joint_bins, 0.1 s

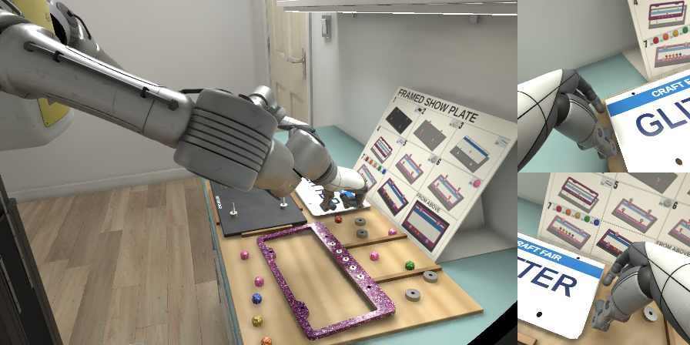R joints 61 40 -93 90 17 -39 111, 705 -61 38, 4 34 -94, 100 -2 4, 14, tips 16 29 122, 18 72 124, 7 47 80, -11 43 72. L joints 28 37 -32 88 37 -50 43, 726 263 40, 5 -34 -94, -100 -4 -4, 14, tips 16 -29 122, 18 -72 123, 7 -47 80, -11 -43 72. Torso joints 790. Base. Camera 364 -862 500, 17 91 -39, 98 -21 -7

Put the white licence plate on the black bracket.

127 127 128 127 127 129 128 34 128 128 128 128 128 128 128 128 128 128 128 128 128 127 128 126 128 129 127 36 128 128 128 128 128 128 128 128 128 128 128 128 128 128 128 128
